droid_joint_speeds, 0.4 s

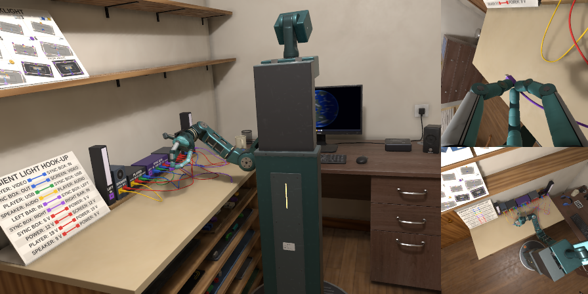R joints -93 34 97 79 -83 131, -155 478 981, -71 13 -69, 68 -11 -72, 3, tips 0 -13 152, 8 5 149, -7 4 148. Torso joints 575. Base. Camera -1456 -290 1426, 89 38 -25, 37 -93 -9

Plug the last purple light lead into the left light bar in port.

[0.00, 0.00, 0.00, 0.00, 0.00, 0.00, 0.99, 0.000, 0.000, 0.000, 0.000, 0.000, 0.000, 0.000, 0.000, 0.000, 0.000, -0.302, 0.000, -0.005]
